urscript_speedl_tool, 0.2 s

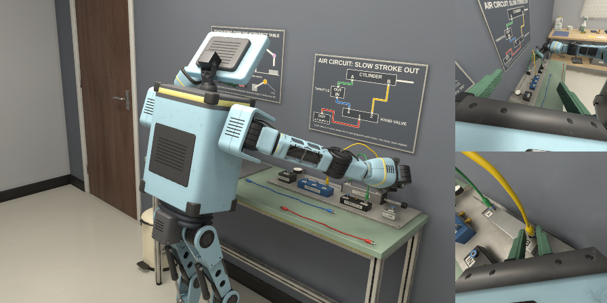R 700 725 1788, -2 58 82, 100 -1 3, 21. L 65 313 2085, 87 32 -38, -47 26 -85, 110. Base. Camera 812, 1 31 95, 100 -2 0

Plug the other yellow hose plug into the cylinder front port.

speedl(in_tool([0.000, 0.000, 0.000, 0.00, 0.00, 0.00]), a=5) # right
rq_move(186) # right
speedl(in_tool([0.000, 0.000, 0.000, 0.00, 0.00, 0.00]), a=5) # left
rq_move(0) # left
set_base([0.000, 0.000, 0.00])
